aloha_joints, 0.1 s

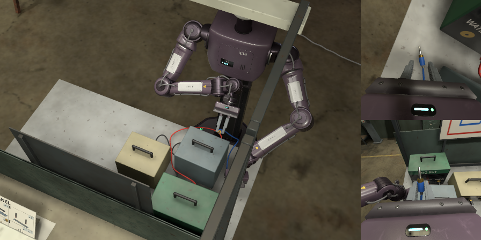R joints 50 15 -70 125 -3 -108 73, 461 47 404, 83 1 -56, 1 -100 0, 17. L joints 75 32 -111 78 -47 -14 152, 554 168 58, 24 -6 -97, 31 -94 13, 38. Torso joints 879. Base. Camera 1442 220 2046, -50 -19 -85, -36 93 0
[1.302, 0.566, -1.930, 1.353, -0.813, -0.246, 2.658, 0.35, 0.869, 0.261, -1.219, 2.179, -0.049, -1.889, 1.277, 0.15, 0.879, 0.000, 0.000, 0.000]

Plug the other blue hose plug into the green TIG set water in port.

[1.266, 0.507, -1.928, 1.279, -0.817, -0.267, 2.683, 0.28, 0.868, 0.261, -1.218, 2.179, -0.048, -1.888, 1.275, 0.00, 0.879, 0.000, 0.000, 0.000]
